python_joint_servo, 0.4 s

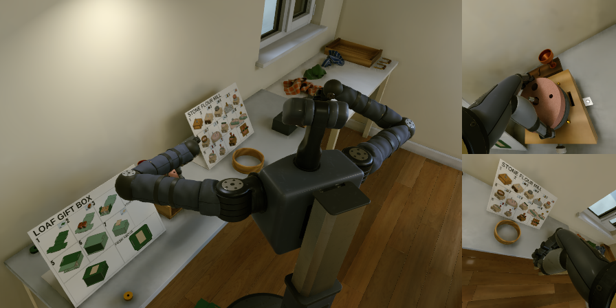R joints 93 75 -66 126 82 -83 41, 457 -285 1137, 0 0 -100, 99 17 0, 0, tips 13 39 123, 22 48 125, 4 49 125, -12 51 122, -27 53 110. L joints 79 53 -92 113 45 -94 107, 529 285 919, -2 1 -100, -70 -71 1, 96, tips 15 14 121, 21 -114 118, 4 -113 122, -13 -110 120, -28 -107 100. Torso joints 702. Base. Camera -595 595 1954, 70 -37 -61, -42 -91 7
right.servo_j([1.627, 1.318, -1.160, 2.203, 1.431, -1.446, 0.717])
right.gripper.move(0.000)
right.move_thumb(0.013, 0.039, 0.123)
right.move_index(0.022, 0.048, 0.125)
right.move_middle(0.004, 0.049, 0.125)
right.move_ring(-0.012, 0.051, 0.122)
right.move_little(-0.027, 0.053, 0.110)
left.servo_j([1.372, 0.925, -1.606, 1.968, 0.778, -1.645, 1.863])
left.gripper.move(0.096)
left.move_thumb(0.015, 0.014, 0.121)
left.move_index(0.021, -0.114, 0.118)
left.move_middle(0.004, -0.113, 0.122)
left.move_ring(-0.013, -0.110, 0.120)
left.move_little(-0.028, -0.107, 0.100)
torso.move(0.702)
base.move(0.000, 0.000, 0.000)

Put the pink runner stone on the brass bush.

right.servo_j([1.627, 1.320, -1.160, 2.204, 1.432, -1.445, 0.716])
right.move_thumb(0.014, 0.041, 0.122)
right.move_index(0.021, 0.051, 0.125)
right.move_middle(0.004, 0.049, 0.124)
right.move_little(-0.027, 0.054, 0.109)
left.servo_j([1.359, 0.921, -1.610, 1.964, 0.765, -1.639, 1.870])
left.move_thumb(0.013, 0.000, 0.124)
left.move_index(0.020, -0.104, 0.122)
left.move_middle(0.005, -0.103, 0.124)
left.move_ring(-0.011, -0.104, 0.122)
